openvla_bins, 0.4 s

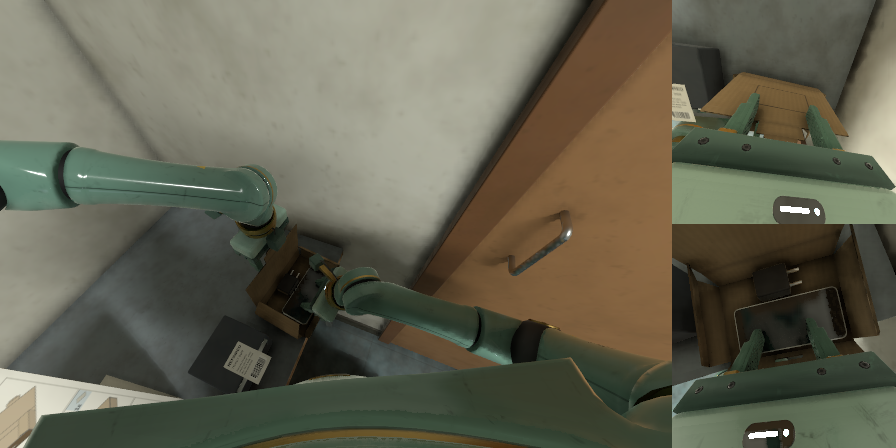R -58 179 621, -51 26 82, 47 -71 52, 59. L -148 67 547, -5 56 83, 47 -72 51, 66. Base. Head -5 54. Camera 1433, 0 -59 -81

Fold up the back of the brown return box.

128 128 128 128 128 128 137 145 139 127 123 135 124 46 128 128 128 128 128
